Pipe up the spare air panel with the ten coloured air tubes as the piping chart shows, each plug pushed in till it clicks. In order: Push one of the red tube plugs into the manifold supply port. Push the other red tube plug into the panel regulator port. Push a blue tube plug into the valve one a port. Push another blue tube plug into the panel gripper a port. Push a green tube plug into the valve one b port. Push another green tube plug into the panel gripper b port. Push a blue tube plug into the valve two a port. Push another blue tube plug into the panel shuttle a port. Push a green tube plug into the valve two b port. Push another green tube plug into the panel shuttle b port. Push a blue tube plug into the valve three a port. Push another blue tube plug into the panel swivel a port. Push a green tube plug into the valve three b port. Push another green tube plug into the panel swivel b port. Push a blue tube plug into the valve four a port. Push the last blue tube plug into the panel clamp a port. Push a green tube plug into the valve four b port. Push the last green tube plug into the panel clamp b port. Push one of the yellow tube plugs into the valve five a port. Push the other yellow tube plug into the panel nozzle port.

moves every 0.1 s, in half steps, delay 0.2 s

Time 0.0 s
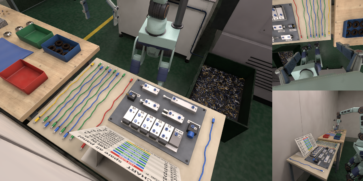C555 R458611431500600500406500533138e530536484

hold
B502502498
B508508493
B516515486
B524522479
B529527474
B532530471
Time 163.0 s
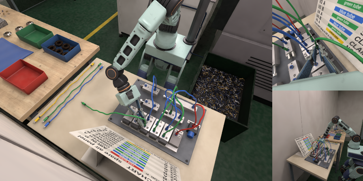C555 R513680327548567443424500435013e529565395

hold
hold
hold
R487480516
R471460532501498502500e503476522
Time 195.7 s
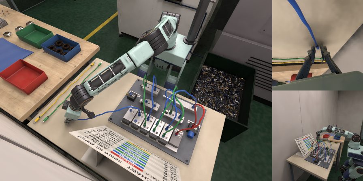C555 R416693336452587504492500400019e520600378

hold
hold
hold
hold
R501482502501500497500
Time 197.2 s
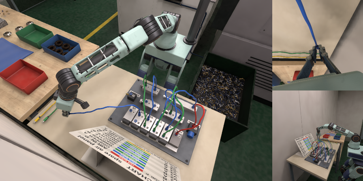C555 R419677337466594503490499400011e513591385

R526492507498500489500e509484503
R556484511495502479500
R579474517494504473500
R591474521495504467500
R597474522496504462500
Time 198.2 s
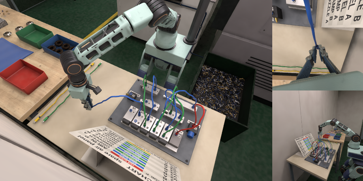C555 R452668344507600496485497401011e518572394

R594486521494504463500e500476524
R599486522494504463500e503474522
R603492524495504465500e506474520
R606496525496504466500
R608498524495502467500
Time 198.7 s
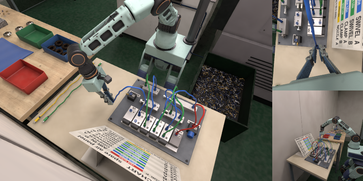C555 R478664349539591489480497402011e520564401

R602500523496502469500
R599504522497502473500
R600508519498502475500e516486509
R598514513498502479500e518490502
R590522505499502484500e518494498
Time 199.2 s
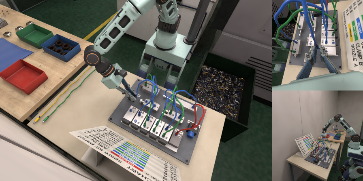C555 R507664355562577484476498403011e523558406

R575530497
R559534491
R534532494
R512528497
R503518501
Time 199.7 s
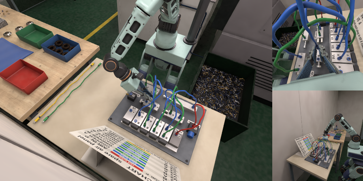C555 R527671355568571482475500403011e527558404

R500506500
hold
hold
hold
hold
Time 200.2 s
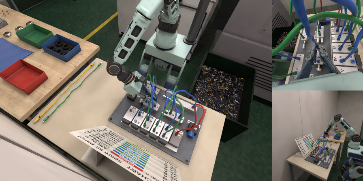C555 R528674355568571482475500403011e527559403

R500512500
R499524503499498498500
R499530503
R498528501
R499530503
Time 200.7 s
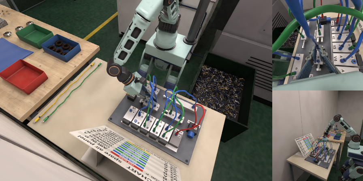C555 R528678356569570483476500403011e525561401

R501532502e499518484
R501530502
R499520503
R499512503
R499502503
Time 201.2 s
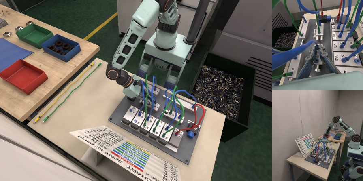C555 R528681355570568481476498403011e523564399

R499500503503500505500
hold
hold
hold
R499500503501500502515
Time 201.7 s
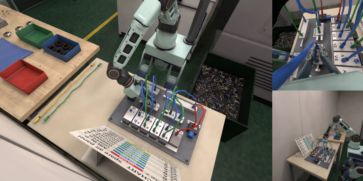C555 R528681355569570482475499403011e524563400

R499500503501500502511
R498500501
hold
hold
hold
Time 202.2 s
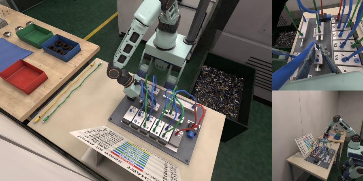C555 R527681356568571482475499403022e524562400

R482478505
R462456511503502501500
R449452525509508503500
R449460535519516507500
R452472540526520509500e518478519
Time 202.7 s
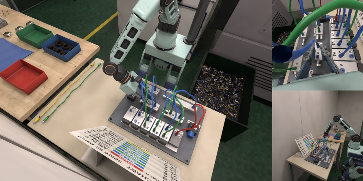C555 R519673359566573483471504404022e524559404

R457484541527522511500e519482511
R459488540527524511500e517484510
R456488539528524510500
R456488539529522512500
R458490538529522511500
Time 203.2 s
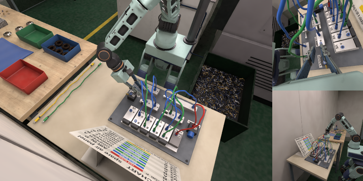C555 R507668370556582489450523416022e528554408

R459492540527522511500
R457494541527522511500
R454494543529524511500
R455494545529524511500e508508487
R457498543527522511500
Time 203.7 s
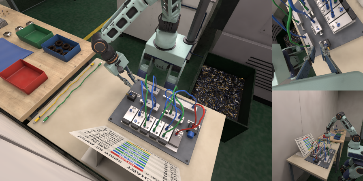C555 R494667382545589500430536438022e530553409

R456502542527522511500
R456504542529522511500
R457504541529522512500
R456504542528524513500
R454506543527524511500e492528470
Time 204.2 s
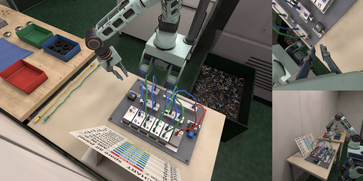C555 R482667394537592515416540465022e530557404

R453508544527522511500e487534466
R453510544529522511500e483538468
R453508544528522513500e480538470
R453510544528524513500e477542470
R454510543527524511500e474544472
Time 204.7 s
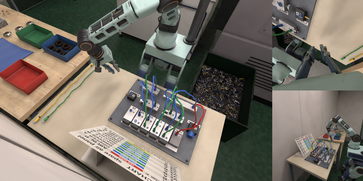C555 R469669406533589530407536494022e526566396

R453512544528524510500e469550472
R451512545528522513500e466552475
R452516547528522513500e465554480
R450516548528522513500e458558485
R448518547527522511500e453562488
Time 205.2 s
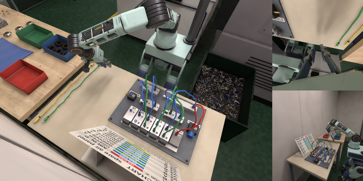C555 R457672418532584544406526521022e517579389

R446520549527524511500e448568491
R449524549528524513500
R450530548527522511500
R456536546524518510500
R472542541517512508500
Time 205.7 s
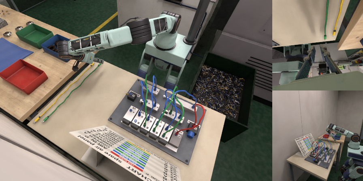C555 R443678431536574557411508546022e502597388

R490542528508506504500
R499526513502502503500
R501508504
hold
hold
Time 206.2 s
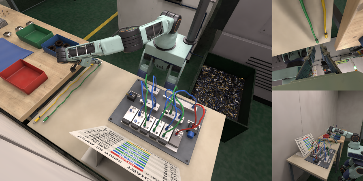C555 R439686438537570561414500552022e497605390

R501518504498498501500
R501536509497494502500e504514492
R502540511
R503530508
R501518504
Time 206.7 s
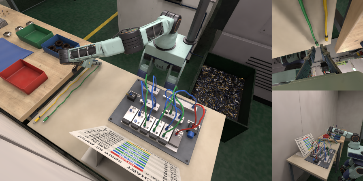C555 R440692440535571561413500549022e498608388

hold
hold
R500498500498500501478
hold
hold
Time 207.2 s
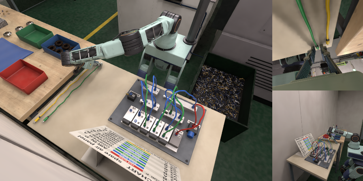C555 R440694440535572560413500549020e497608389

hold
hold
hold
hold
hold
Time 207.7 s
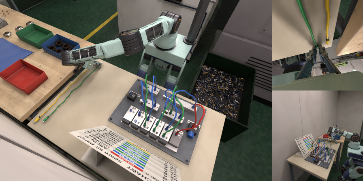C555 R440694440534572560413500549011e497608388

R502474503498500501500
R504446507495500503500
R510422515486500507500e529422504
R517414525479500512500e538402513
R518408531476500514500e543390524
R520410530477500513500e541396533
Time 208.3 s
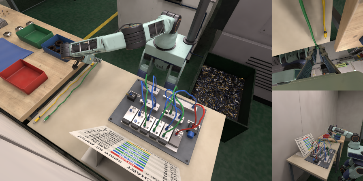C555 R441682442531578555413500549011e503592390

R514424524481500511500e535414534
R511442519486500507500e527438530
R505470511492500503500e513472515
Re503492505
R499500498
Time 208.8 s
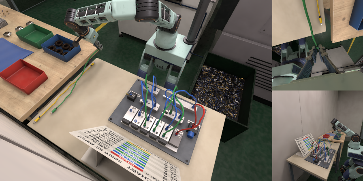C555 R445662449522590539413500549011e512572397

hold
hold
R514500488493494500500
R529502478484488498500
R542504469477482498500
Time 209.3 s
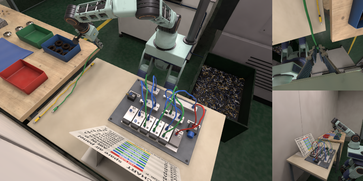C555 R445662449522590539413501549011e513571398

R548508463472478497500
R550508459469476497500e545444537
R550506456469476497500
R551504454471476496500
R550502452471476496500
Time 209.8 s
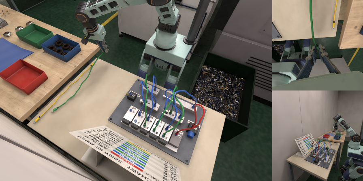C555 R457664439518596520405511529011e525556407

R550504445471478496500
R549504440472478497500e526468543
R550504430471476496500e524472539
R550502423469476497500e520476540
R546500421471478496500
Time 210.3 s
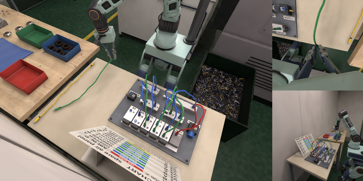C555 R471665423519598498402519503011e533546419

R542498416469478497500
R536496413469476497500
R532496411469476497500
R530494405471478496500
R530492398469478497500e493510483
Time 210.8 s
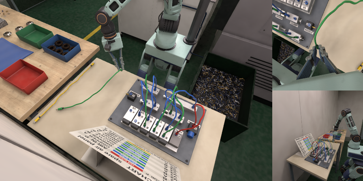C555 R483664400524594476405519476011e534543426

R526494396469478497500
R524498392469476497500
R518500391472478497500
R517502392472480497500
R515502393472482497500
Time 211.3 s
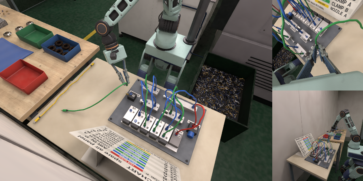C555 R491663368536583457414511450011e531547418

R514502392474482498500e478536452
R518510398479484497500e485536452
R525520411483490500500e488534457
R530530429487496499500
R532536447
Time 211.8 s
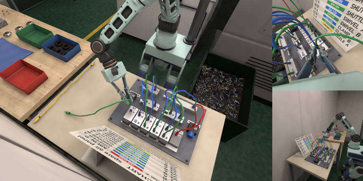C555 R497665341545572448424501435011e526556406

R522538468500500500500
R508530487
R502518499
hold
hold
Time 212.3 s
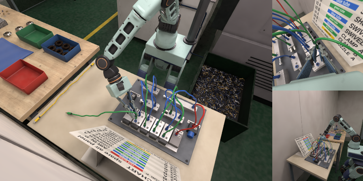C555 R501672333546571447424500435011e525561401

hold
hold
hold
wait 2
R496508501495500496500
R494516502491500494500
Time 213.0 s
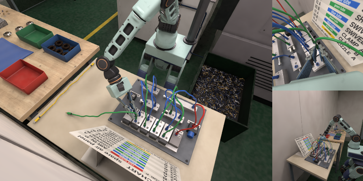C555 R501673334546571447424500435011e525561401

R495520503
R501520502
R502522499
R497526499
R496530501
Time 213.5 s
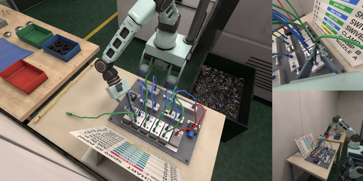C555 R501677334548567444424499435011e521565399

R497530502501502502500
R498528501
R497520502
R497510499
R497498499e513496498
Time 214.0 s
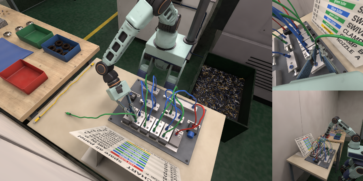C555 R501680334549565442424499435011e519567398

R497496499
hold
hold
hold
R497506502
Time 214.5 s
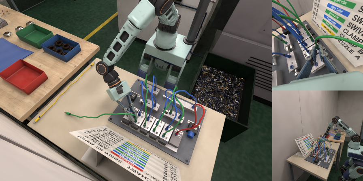C555 R501679334548568444424500435011e521566398

R497514502
R497516502
hold
R497512502
R497508502
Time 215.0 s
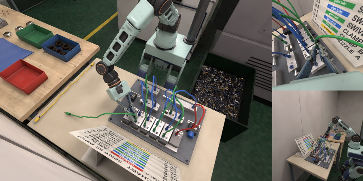C555 R501679334548566443424499435011e520567398

R497506502
hold
hold
R497506502503500501515
R497506502503500501511
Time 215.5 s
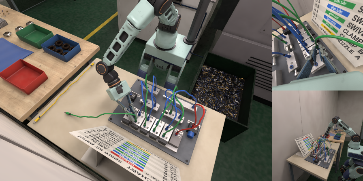C555 R501679334548567443424499435011e520566398

hold
hold
hold
hold
R487480513
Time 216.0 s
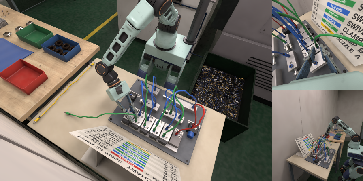C555 R500680334548567444424500435022e520566398

R473460528501500502500
R455452533504496509500
R445456525510490518500
R437466514514488524500
R440476507518486527500e522498493
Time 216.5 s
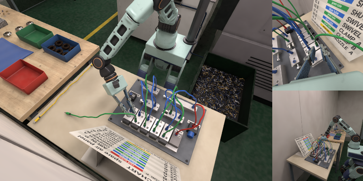C555 R494672339546571446425498434022e521561403

R441482501517486529500
R442486500517486529500
R440486504517486529500
R441488506517486529500
R440490507515488529500
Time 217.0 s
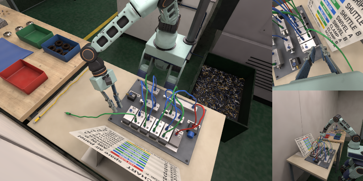C555 R477666341531588464436491424022e525562400

R438492505515488529500e513514479
R437494506517486529500
R437498506517486529500
R432500507516486530500
R435502508516488528500
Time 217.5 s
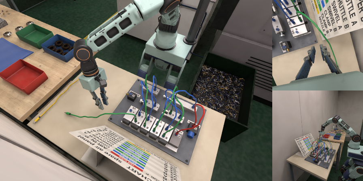C555 R461664343510598481450488414022e527566395

R445502504514490524500
R460502501510492518500
R477500501505496511500
R491500501
hold
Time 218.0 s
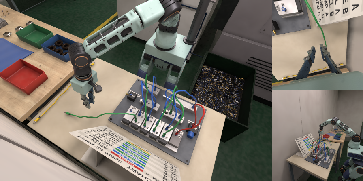C555 R446665344490599493461490409022e527570391

hold
R480510499506500508500e503520483
R459518496511502517500e502538470
R442528496517502522500e497554463
R432530500520504525500e494562463
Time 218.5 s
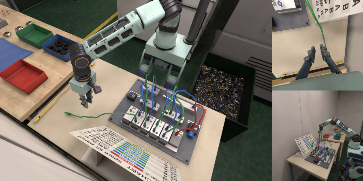C555 R441667344484599498461491409022e528574388

R425534500519504528500e491572462
R424538498520504530500
R428542498519504528500
R434542499516502523500
R451542502510502515500
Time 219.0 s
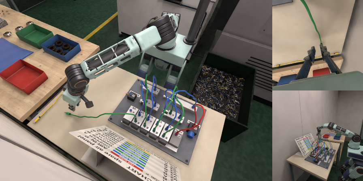C555 R422677344461590517458499409022e523595379

R472540505503500508500
R489526502
hold
hold
R500500500
